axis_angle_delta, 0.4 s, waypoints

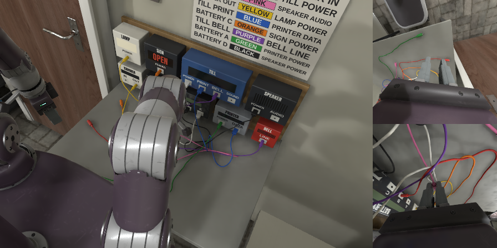R 499 46 72, 19 34 -92, -98 0 -20, 11. L 269 287 208, 12 -7 -99, 42 91 -1, 24. Base. Camera -50 -307 896, 57 26 -78, 48 -88 6

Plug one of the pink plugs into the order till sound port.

right position: -1.2 -4.1 9.0; rotation: 0.22 0.17 -0.96 24.3; gripper: 0.0
left position: 0.0 0.0 0.0; rotation: 0.15 -0.44 0.89 0.9
base: -0.1 0.0 0.0
